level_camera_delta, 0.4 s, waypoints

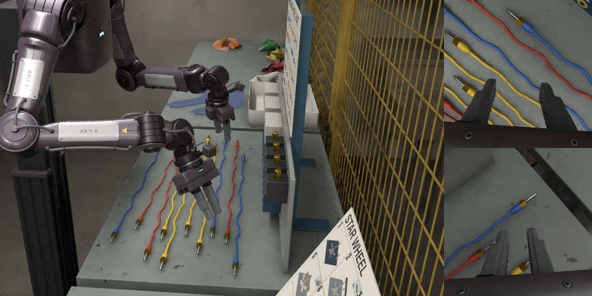R -12 645 1036, 43 84 -32, -60 0 -80, 21. L 14 645 1531, 12 97 20, 50 12 -86, 50. Base. Camera 771, 1 42 91, 100 -2 0

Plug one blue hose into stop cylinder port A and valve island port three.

R512514492499536500500 L512510521509467489468 B500500500
